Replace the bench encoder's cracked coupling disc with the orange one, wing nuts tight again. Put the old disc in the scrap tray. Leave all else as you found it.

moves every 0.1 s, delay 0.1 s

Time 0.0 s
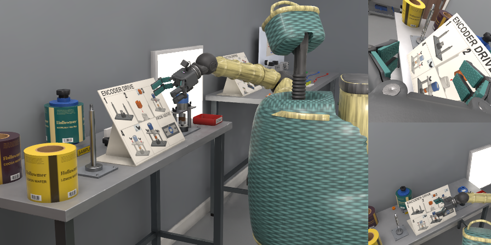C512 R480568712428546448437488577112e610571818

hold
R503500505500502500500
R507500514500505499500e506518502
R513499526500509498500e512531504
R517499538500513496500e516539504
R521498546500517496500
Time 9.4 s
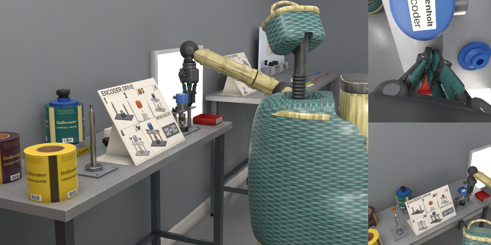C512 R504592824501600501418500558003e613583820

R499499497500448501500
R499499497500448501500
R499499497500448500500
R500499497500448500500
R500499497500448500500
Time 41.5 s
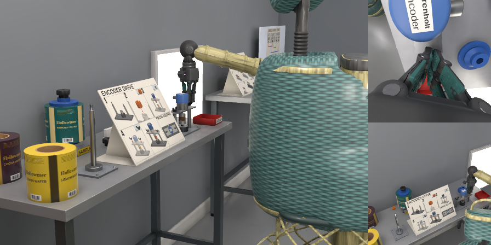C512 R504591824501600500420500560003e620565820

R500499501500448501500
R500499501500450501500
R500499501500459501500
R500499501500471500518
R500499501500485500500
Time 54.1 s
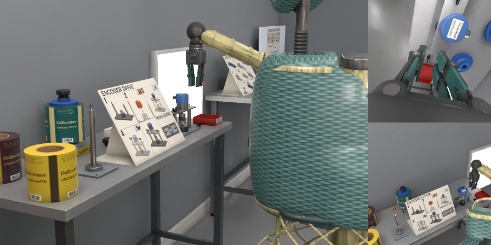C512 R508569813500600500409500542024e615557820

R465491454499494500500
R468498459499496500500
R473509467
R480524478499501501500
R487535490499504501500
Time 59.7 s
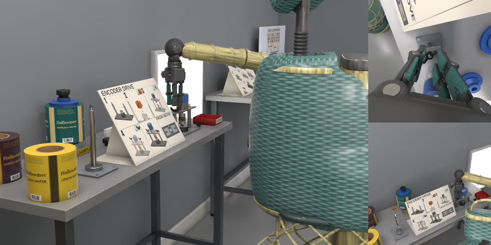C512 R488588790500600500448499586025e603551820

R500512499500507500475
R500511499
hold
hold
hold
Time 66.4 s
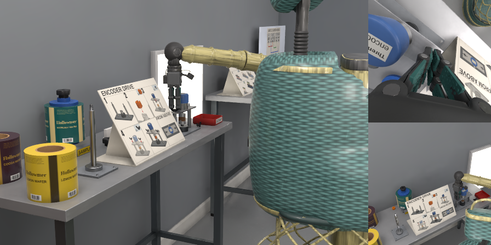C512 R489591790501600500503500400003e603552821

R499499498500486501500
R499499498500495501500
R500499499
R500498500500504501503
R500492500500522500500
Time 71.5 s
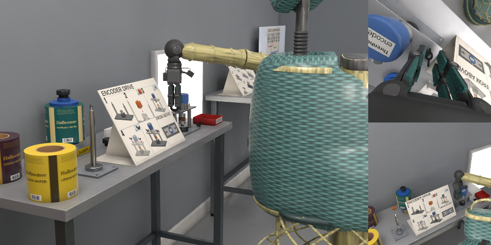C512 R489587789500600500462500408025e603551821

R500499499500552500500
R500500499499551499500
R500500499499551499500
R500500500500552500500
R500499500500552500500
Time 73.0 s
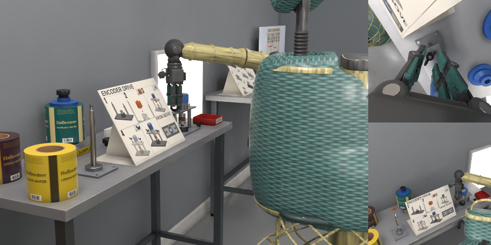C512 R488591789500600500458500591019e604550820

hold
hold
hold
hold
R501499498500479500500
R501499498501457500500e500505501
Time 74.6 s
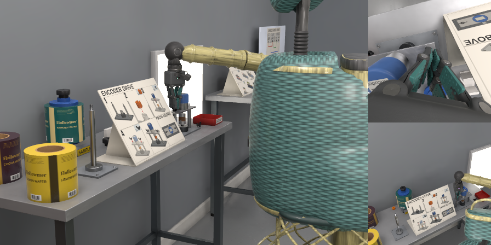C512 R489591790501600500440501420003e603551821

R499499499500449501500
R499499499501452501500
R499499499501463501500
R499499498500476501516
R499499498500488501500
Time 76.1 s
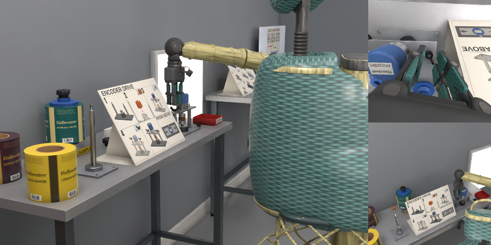C512 R488587790500600500423500437025e603550820

R500499499500552499500
R500500499500551499500
R500500499500551500500
R500499499500551500500
R500499499500551500500
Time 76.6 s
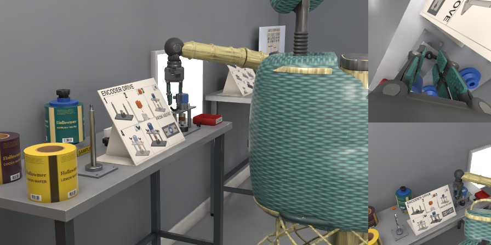C512 R489587789500600500407500538025e603549820

R500500499500552500500
R500500500499546500500
R500500500499535500500e500502500
R500504499500522500500
R500511499500510500500
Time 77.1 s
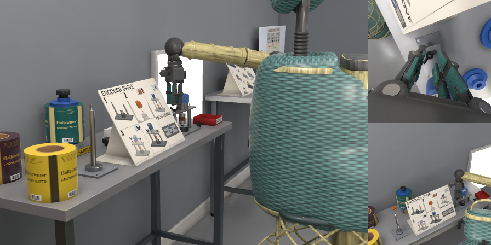C512 R488588789500600500457500590025e603550820

R500512499500502500475
hold
R500501499
hold
hold
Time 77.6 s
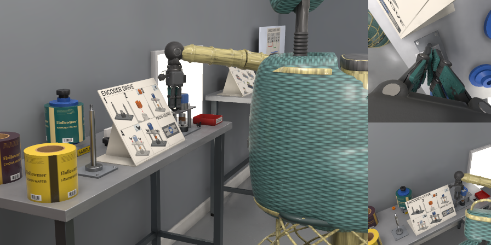C512 R488591790500600500459500591003e604551820

hold
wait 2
R501499499500478500500
R501499499500456500500
R500499499501449500500
R500499499501449500500
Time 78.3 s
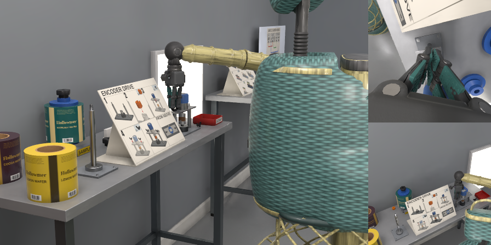C512 R488591790500600500425500566003e604551820

R500499499500448500500
R500499499501448500500
R500499499501449501500
R500499499500449500500
R500499499501448500500e499504501
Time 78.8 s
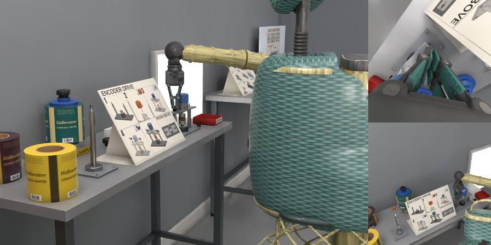C512 R489591790500600500403500476003e604551820

R500499499501448501500
R500499499500448501500
R499499499501448501500
R499499499501449501500
R499499499501452501500
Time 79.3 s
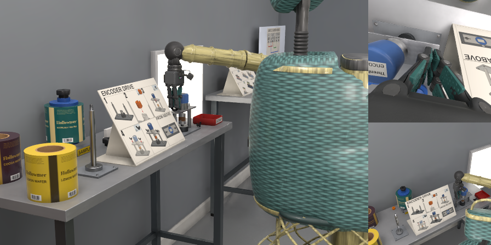C512 R489591790501600500475500403003e603552821

R499499498500463501500
R499499498500475501516
R499499498500488501500
hold
R500500499500500501500
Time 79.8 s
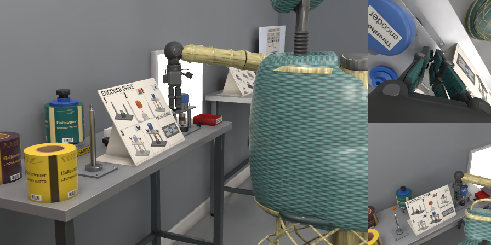C512 R488591789501600500515500401022e603551821

R501498500500506501503
R500491500500526500500
R500485499500544500500
R500489498500550500500
R500496499500551500500
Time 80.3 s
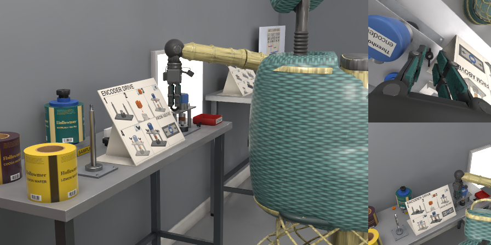C512 R488586789500600500461500408025e603550820

R500499500499552499500
R500499500499552499500
R500499499500551500500
R500499499500551500500e499502500
R500500499500551500500
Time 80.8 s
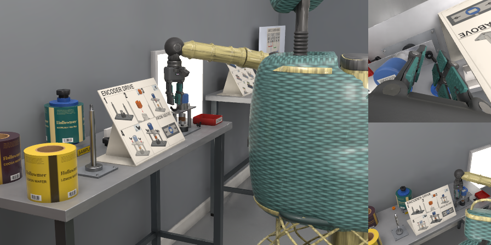C512 R489586789500600500402500480025e603550820

R500501499500552500500
R500499499499552500500
R500498499499551500500
R500499499500551499500
R500501499500546499500
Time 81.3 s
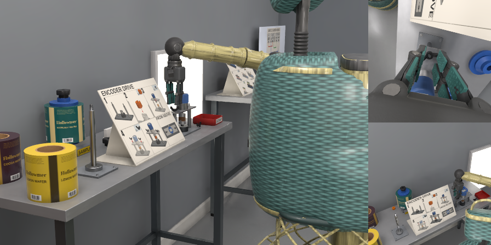C512 R489586789500600500428500570025e603549820

R500501499500535500500
R500504499500522500500
R500510499
R500512500500502500475
R500507500
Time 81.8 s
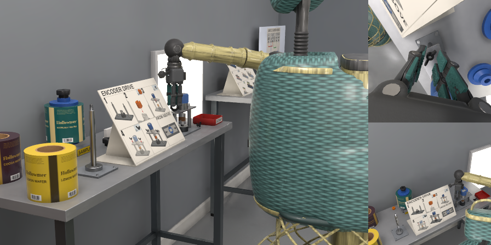C512 R488590789500600500458500591025e603550820

hold
hold
hold
hold
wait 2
R500499498500478500500
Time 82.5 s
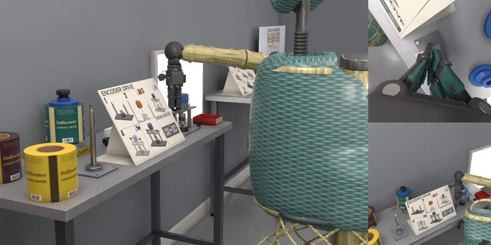C512 R488591790500600500454500589003e604550820

R500499498500457500500
R500499498500449500500
R500499499500448501500
R500499499500448501500e501506501
R500499499500448500500
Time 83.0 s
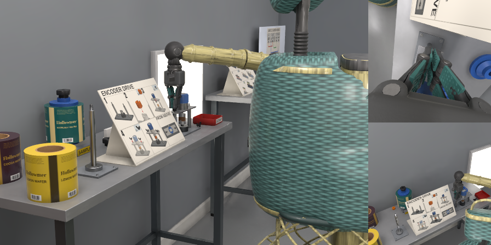C512 R489591790500600500401500514003e603551820

R500499499500448500500
R500499499501449501500
R500499499500449501500
R500499499501448500500
R500499498501448500500
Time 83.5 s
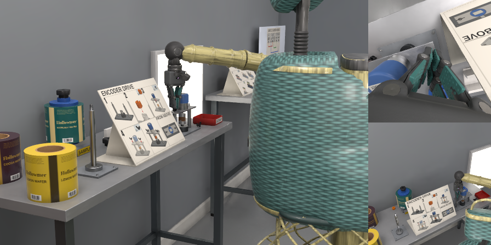C512 R489591790500600500426500433003e603551821

R499499498501449501500
R500499498500449501500
R500499498500452501500
R500499498500462501500
R500499498500475501516
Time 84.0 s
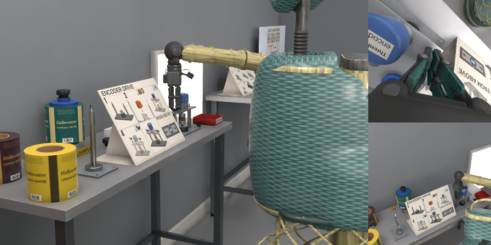C512 R489591790501600500509500400003e603551821

R499499498500488501500
hold
R500499499
R501497500500507501503
R500491500500526500500
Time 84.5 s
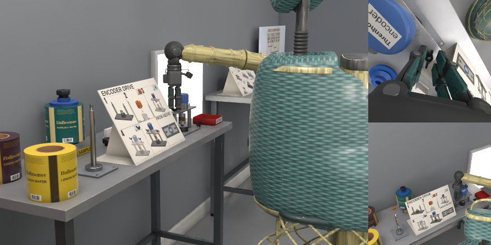C512 R489590790500600500506500400025e603551821

R500486499500543500500
R500489498500550500500
R500495499500552499500
R500499500499552499500e497502500
R500500500500551500500
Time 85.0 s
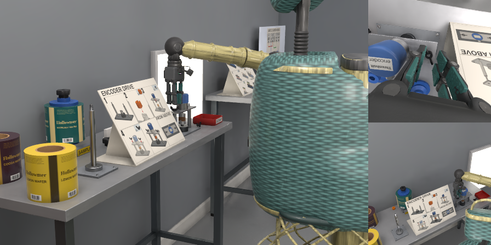C512 R488586789500600500429500430025e603550820

R500500499500551500500
R500499499500552500500
R500500499499552500500
R500500499499551500500
R500499500500551499500
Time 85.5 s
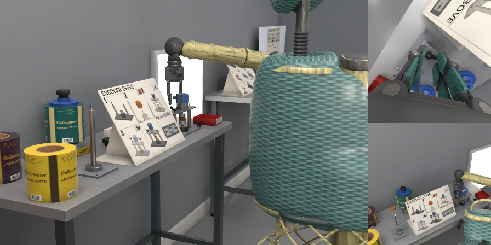C512 R488586789500600500402500519025e603550820

R500499499500551499500
R500499499500551500500
R500500499500546500500
R500501499500535500500
R500504499500522500500
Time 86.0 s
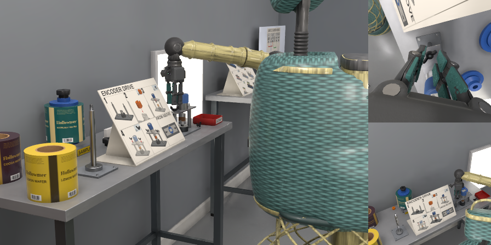C512 R488587789500600500454500589025e603549820

R500510499500510500500
R500512499500502500475
R500507500
hold
hold
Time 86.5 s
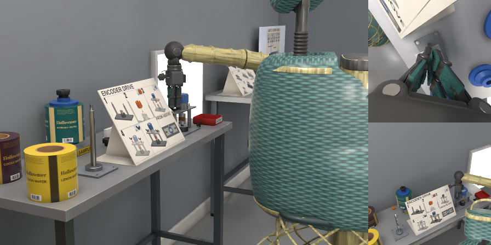C512 R488591790500600500458500591003e604550820

hold
hold
R501499498500479500500
R501499499500457500500
R501499499500449500500
R500499499500448500500
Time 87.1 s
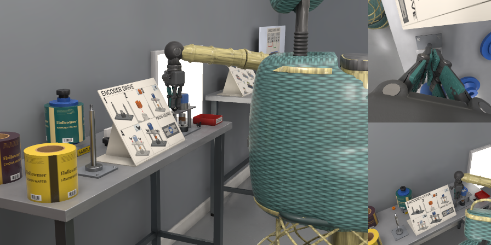C512 R488591790500600500420500559003e604550820

R500499499500448500500e501504501
R500499499500448501500
R500499499500448501500
R500499499500449500500
R500499499501449500500
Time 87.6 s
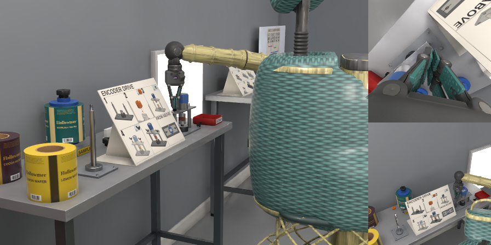C512 R489591790500600500409500457003e603551820

R500499499501448501500
R500499499500448501500
R499499499501449501500
R499499499501449501500
R499499499501452501500
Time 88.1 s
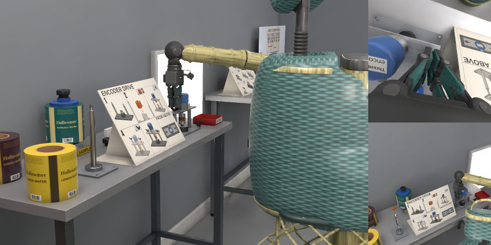C512 R489591790501600500484500401003e603551820

R499499499500462501500
R499499498500475501516
R499499498500488501500
hold
hold
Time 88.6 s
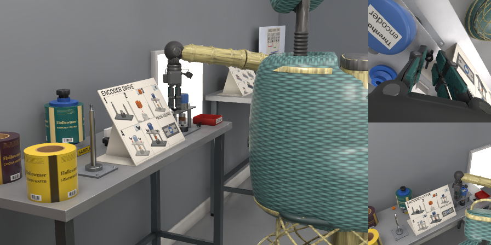C512 R488590789500600500515500401022e603551820

R500497500500507500503
R500491500500526500500
R500486499500543500500e499499500
R500489498500550500500e499499500
R500496499500552500500e499500500
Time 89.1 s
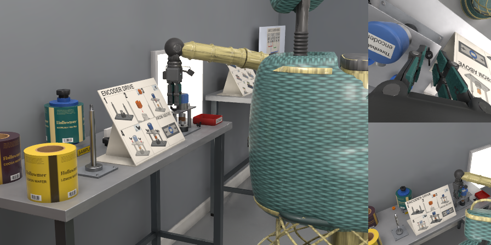C512 R488586789500600500461500408025e603550820

R500499500500552499500
R500500500499551499500
R500499499500551500500
R500499499500552500500
R500499499500552500500
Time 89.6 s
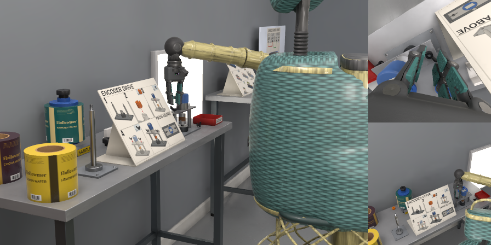C512 R488586789500600500402500481025e603550820

R500499499500551500500
R500500499500551500500
R500500499499551500500
R500499499499551500500
R500499499500546499500
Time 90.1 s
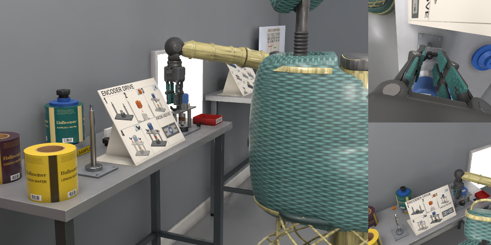C512 R488586789500600500429500570025e603549820

R500501499500535499500
R500505499500522500500
R500511499500510500500
R500512500
R500506500
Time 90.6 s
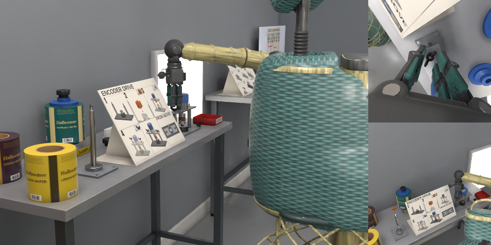C512 R488590790501600500459500591025e603549820

hold
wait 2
R500500499
R500500500
hold
R500500500
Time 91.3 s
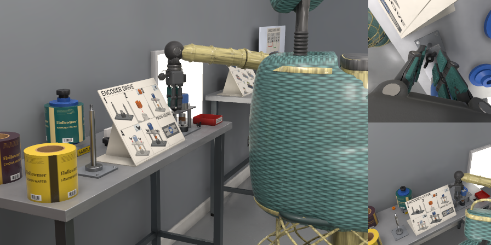C512 R488590790500600500458500591025e604549820

hold
hold
R500499499500500500475
hold
hold
hold
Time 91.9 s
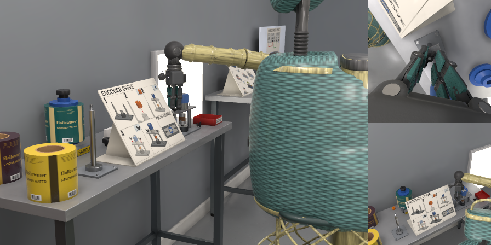C512 R489590790500600500458500591003e604550820

hold
hold
R500499500500482501500
R500499500500465501500
R500499500501458501500e500503500
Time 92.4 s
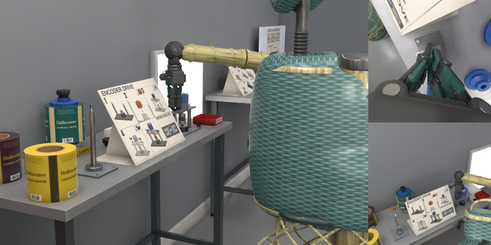C512 R489590790500600500431500572003e604550820

R500499500501458501500
R500498500500458500500
R500496500500459500500
R500495500500465500500
R500496499500474501500
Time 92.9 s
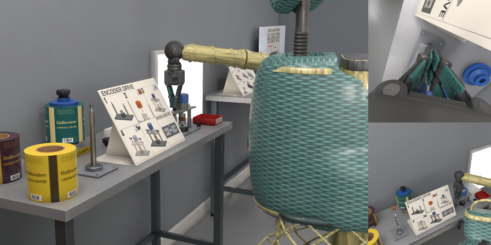C512 R489589790500600500401500513003e604550820

R500498499501486500500
hold
hold
hold
R500497499
R500494499
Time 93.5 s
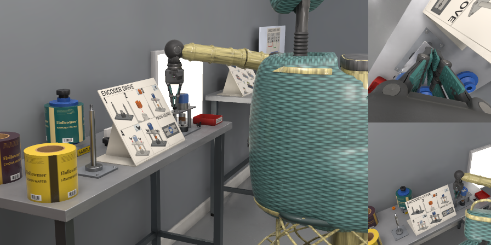C512 R489589790500600500400500501003e603550820

R503489498500502500500
R507486496500504500500
R514485493500508500500
R520489489500513500500
R524500487500516500500
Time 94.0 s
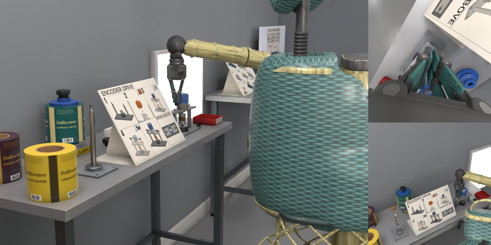C512 R493583788500600501401500510003e607551820

R524514485499518499500
R519530485499517499500
R513542486500514499500
R509548487500512500500
R508548489499511500500
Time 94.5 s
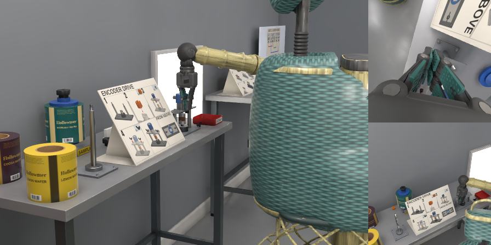C512 R503597781500600501408500539003e615561820

R506542491499509500500
R504535493500506500500
R502526495500504501500
R501518497500502501500
R501511499
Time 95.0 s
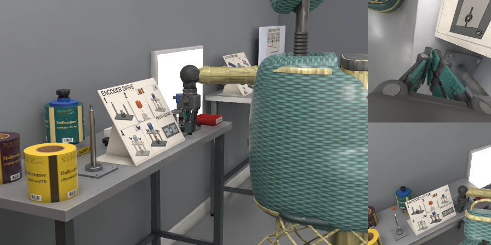C512 R506617777500600500414500551003e618565820

R500507500
R500503500
hold
hold
R500500499500500500518
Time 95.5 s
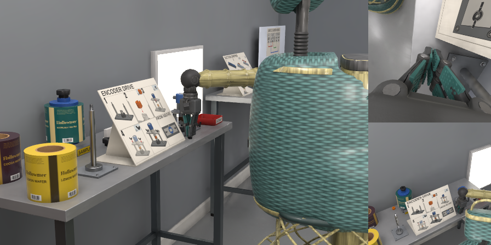C512 R506619777500600500414500551003e618566820

hold
hold
hold
hold
hold
R500494499
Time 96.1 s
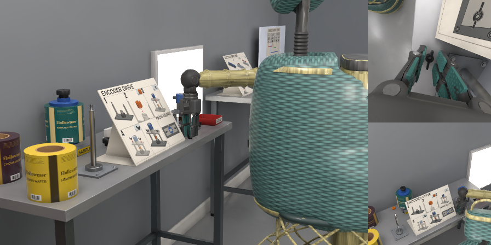C512 R506619777500600500414500551024e618566820

R501487500
R502476501
R503467503
R505457505
R507451507500500499526
